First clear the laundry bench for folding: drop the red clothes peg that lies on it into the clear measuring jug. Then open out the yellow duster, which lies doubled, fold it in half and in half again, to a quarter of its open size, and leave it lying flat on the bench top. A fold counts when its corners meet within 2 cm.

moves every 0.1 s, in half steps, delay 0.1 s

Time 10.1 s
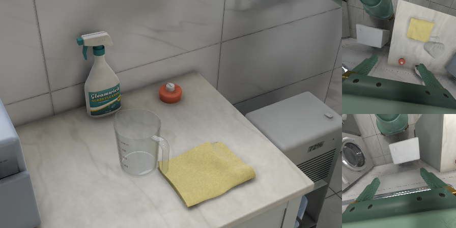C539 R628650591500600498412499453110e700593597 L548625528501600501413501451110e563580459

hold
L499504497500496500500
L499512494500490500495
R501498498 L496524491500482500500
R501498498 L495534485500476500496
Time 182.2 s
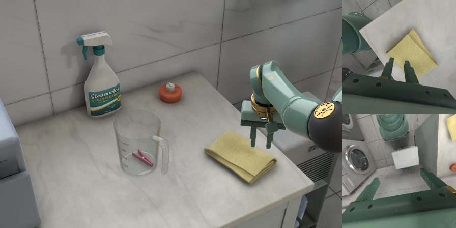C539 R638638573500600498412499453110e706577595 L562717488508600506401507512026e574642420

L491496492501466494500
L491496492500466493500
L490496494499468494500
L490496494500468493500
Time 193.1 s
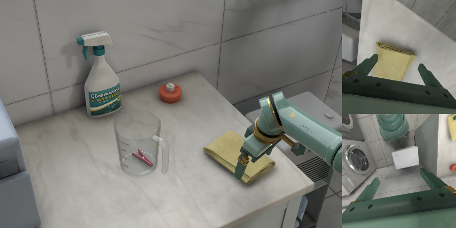C539 R638638573500600498412499453110e706577595 L558724482486596525429507430110e607661413

L496480507519500523500
L496484507516500519500
L497488505512498515500
L499492502
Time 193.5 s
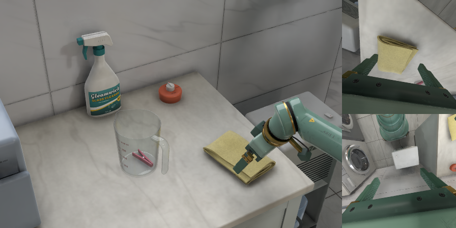C539 R638638573500600498412499453110e706577595 L557721483472589535428505430110e618662412

hold
hold
hold
hold
L499482497
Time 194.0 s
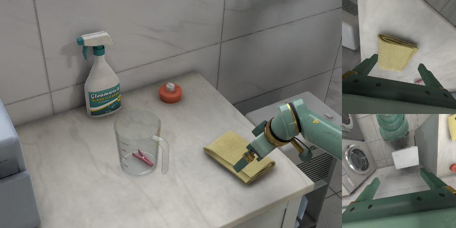C539 R638638573500600498412499453110e706577595 L557721483471589536429505430110e619662412

L497464493
L493446489e488474481
L488434481498500499500e486468477
L485432474496500495500e486476484
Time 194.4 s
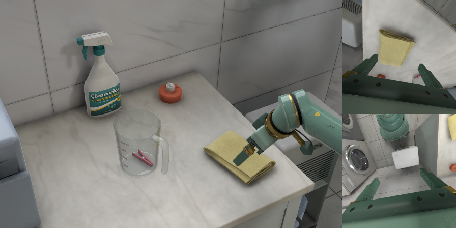C539 R638638573500600498412499453110e706577595 L556710481471589535429505430110e616657408

L482434468491500495500e485486493
L481438462490500494500e485492498
L478442456490500494500e484494499
L474444451491500492500e481494500
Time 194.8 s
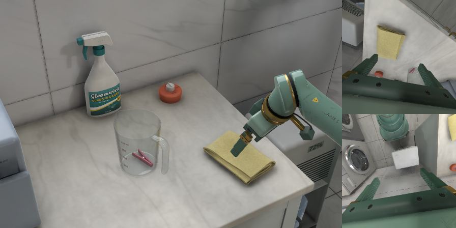C539 R638638573500600498412499453110e706577595 L551696472476592529429503430110e614654407

L471446444491500492500e477494502
L467448440490500494500e477490500
L468454438490500494500e476492501
L471464447491500495500e478488498
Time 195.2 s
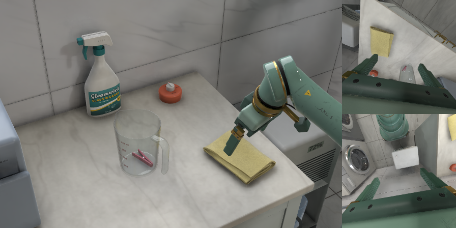C539 R638637573500600498412499453110e706577595 L545685460481595523429502430110e609653407

L477476460493500496500e483482494
L489488477
hold
R502500501
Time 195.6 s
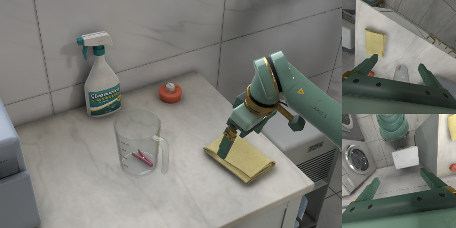C539 R638638573500600498412499453110e706577595 L542682454483596520429502430110e607650406

L500500500
hold
hold
hold
